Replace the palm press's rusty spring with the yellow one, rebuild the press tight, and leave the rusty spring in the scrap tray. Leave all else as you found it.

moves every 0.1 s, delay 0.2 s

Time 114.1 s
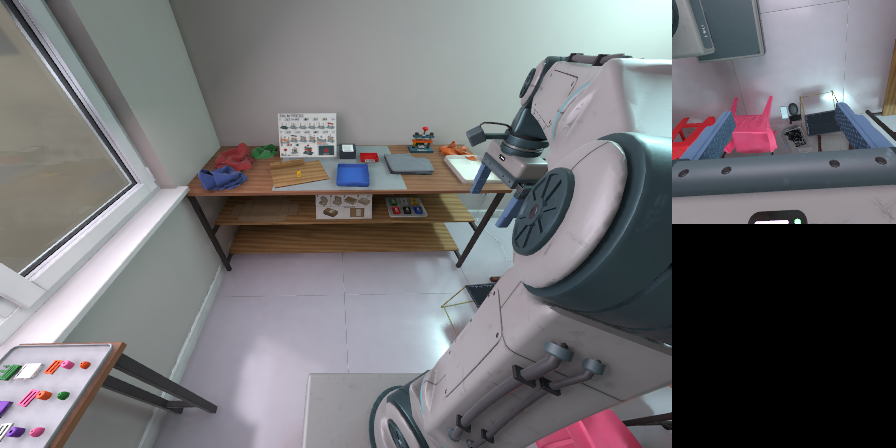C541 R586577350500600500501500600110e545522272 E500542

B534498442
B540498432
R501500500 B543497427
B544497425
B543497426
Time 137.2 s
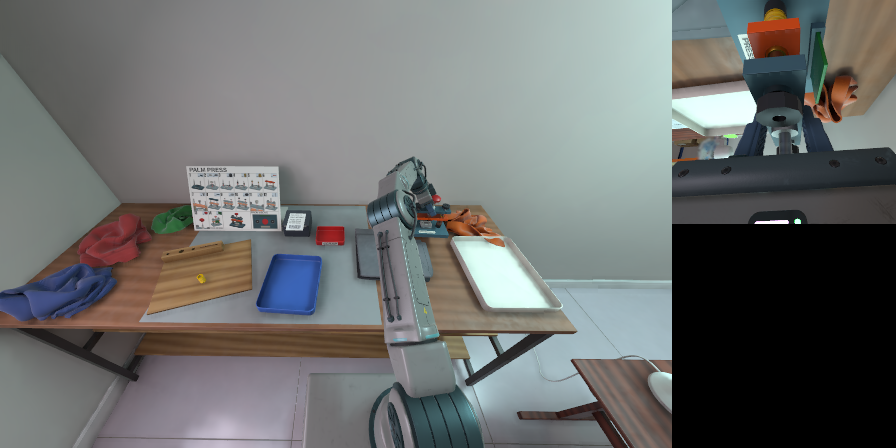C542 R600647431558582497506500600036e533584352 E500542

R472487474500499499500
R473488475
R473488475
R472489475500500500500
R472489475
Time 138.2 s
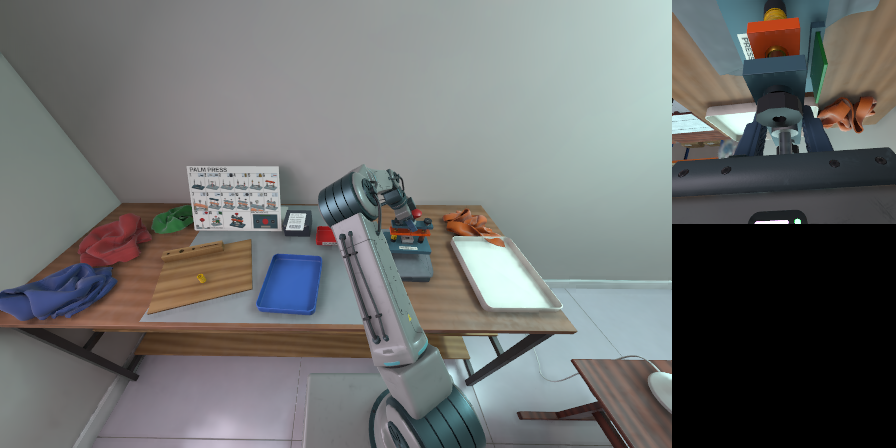C542 R575646408557582497504500600036e507564335 E500542

R474490475
R473491475
R473491476
R473491477
R474490477
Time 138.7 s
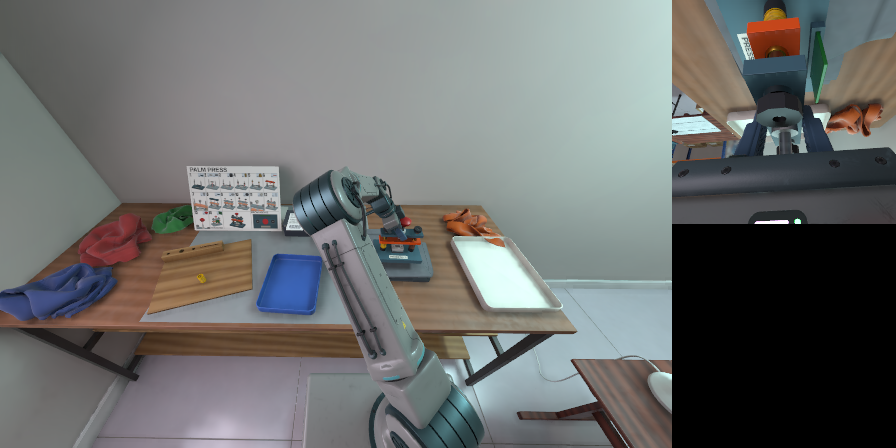C542 R563646397558582498503500600036e498558325 E500542

R474490476501499499500
R473490475
R473490474
R473490474
R474491476
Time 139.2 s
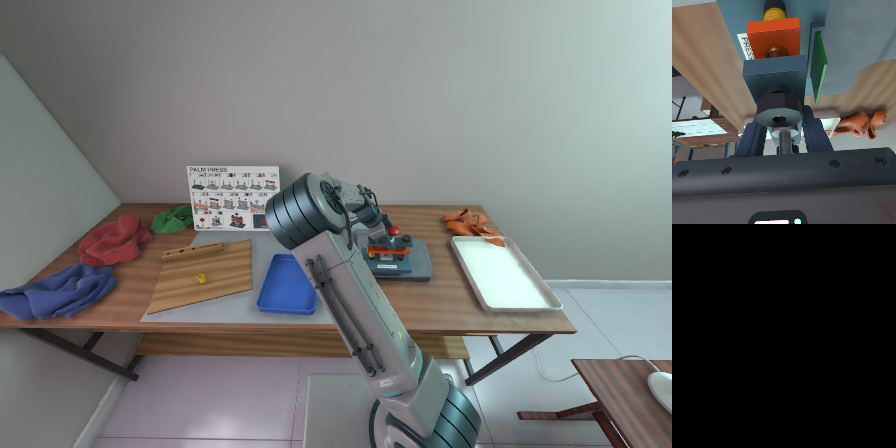C542 R550646385558582499502499600036e491553314 E500542

R474491476500499499500
R473492476
R473491475
R474491475
R475490476
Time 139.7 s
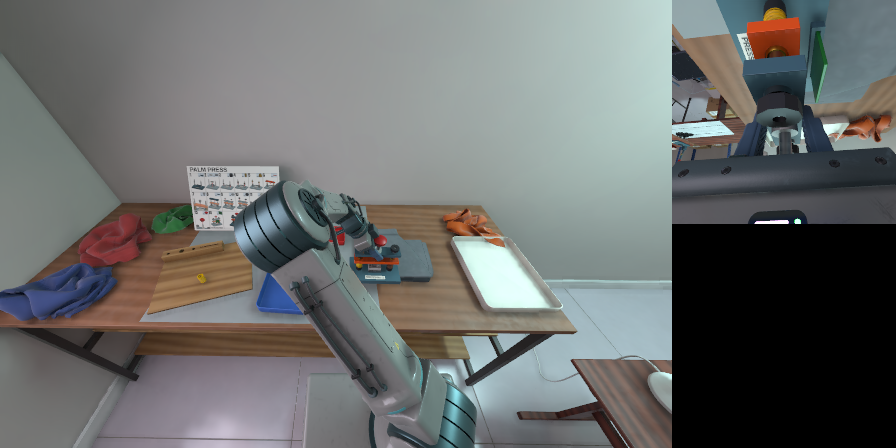C542 R538646373558582499501500600036e485549302 E500542

R475491475
R474492475500499499500
R474492476
R476494478
R479497481
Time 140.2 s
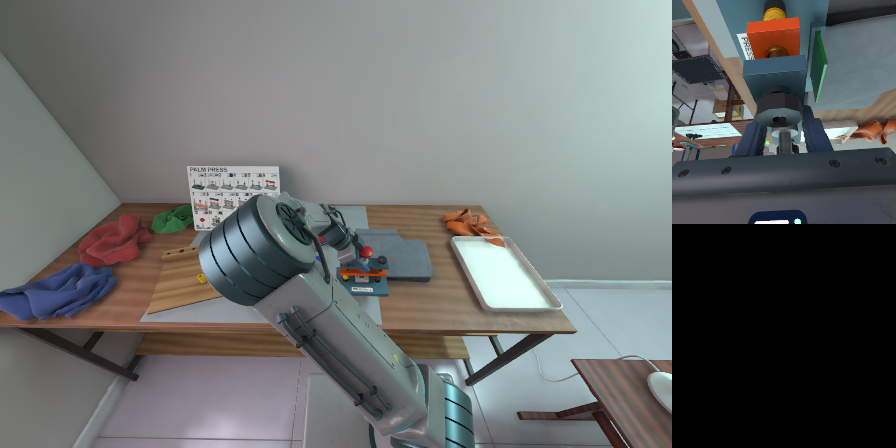C542 R525646361558582499501500600036e482546290 E500542

R484506486
R491515492
R496517497
R499511500
R498502499
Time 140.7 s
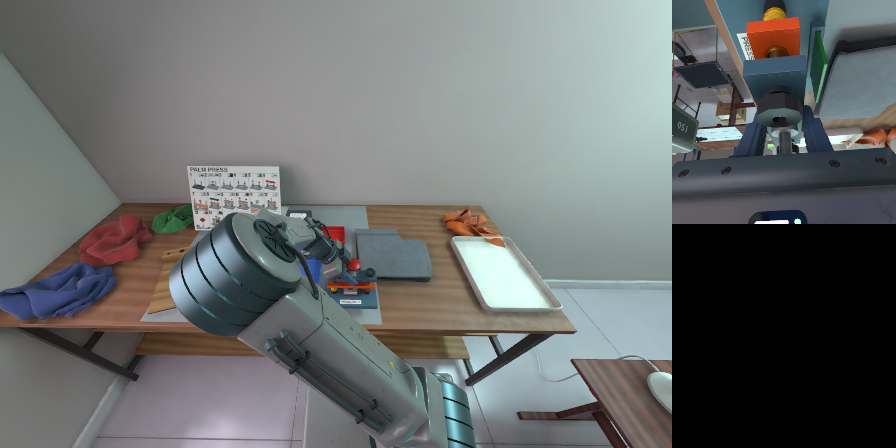C542 R517652353558582500501500600036e478548285 E500542

hold
R498492498
hold
hold
hold
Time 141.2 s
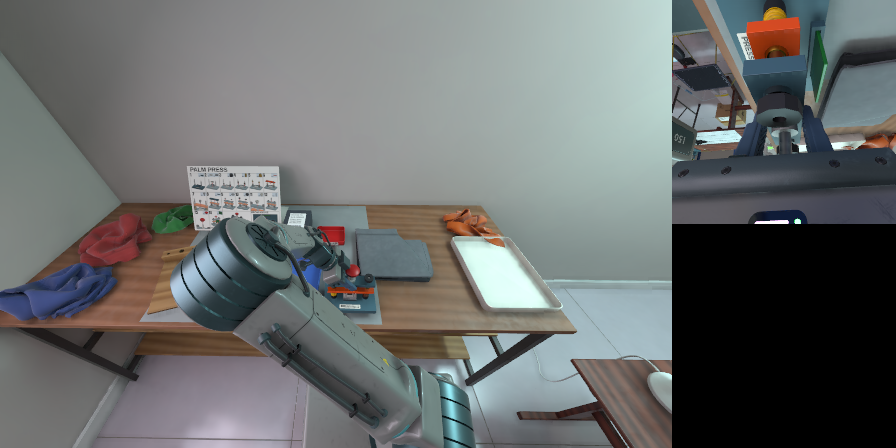C542 R517657353558582500501500600036e475551287 E500542

hold
R499493500
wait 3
R499491499
R499493499
R499494499
